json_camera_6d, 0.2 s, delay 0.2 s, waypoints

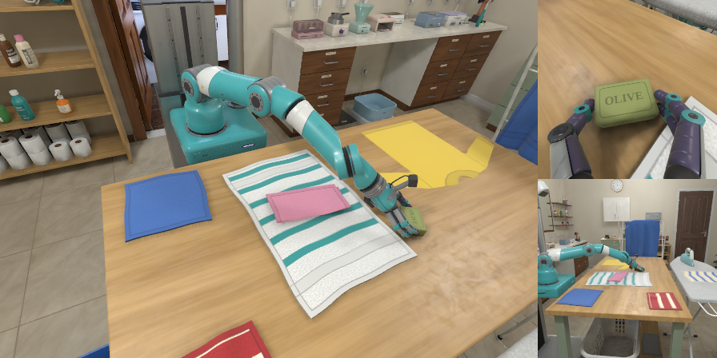R 350 100 695, 75 61 25, -27 63 -73, 74, tips 0 -47 122, 10 40 123, -10 42 123. Camera 542, 5 -74 -67
{"arm": {"position": [0.350, 0.100, 0.695], "rotation": [0.603, -0.476, -0.640, -0.271, 0.632, -0.726], "gripper": 0.074, "thumb": [0.000, -0.047, 0.122], "index": [0.010, 0.040, 0.123], "middle": [-0.010, 0.042, 0.123]}}

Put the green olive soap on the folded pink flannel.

{"arm": {"position": [0.350, 0.098, 0.694], "rotation": [0.603, -0.476, -0.639, -0.270, 0.632, -0.726], "gripper": 0.056, "thumb": [0.000, -0.025, 0.121], "index": [0.010, 0.024, 0.122], "middle": [-0.010, 0.026, 0.122]}}
